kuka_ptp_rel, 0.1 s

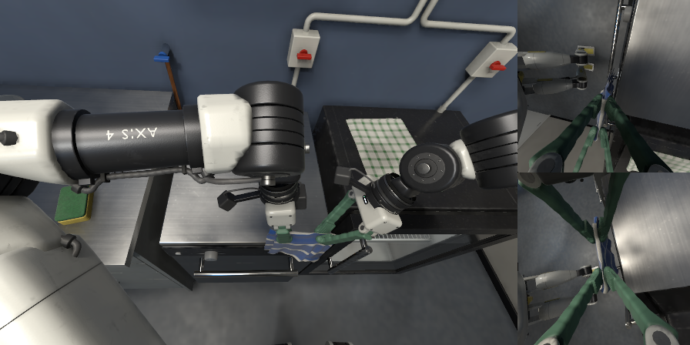R joints 148 14 -90 116 -56 22 -62, 418 70 1006, -13 43 -90, 98 -5 -16, 3. L joints 159 37 -100 127 -68 37 94, 421 158 1005, -17 -20 -97, 99 -5 -16, 3. Torso joints 314. Camera 259 252 1498, 54 -7 -84, -2 -100 7

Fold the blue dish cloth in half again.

R: PTP_REL {A1 -0.06, A2 0.06, A3 0.03, A4 0.24, A5 0.03, A6 -0.12, A7 0.15}
R: GRIP(0.0)
L: PTP_REL {A1 -0.10, A2 -0.03, A3 -0.05, A4 -0.05, A5 0.00, A6 -0.09, A7 -0.07}
L: GRIP(0.0)
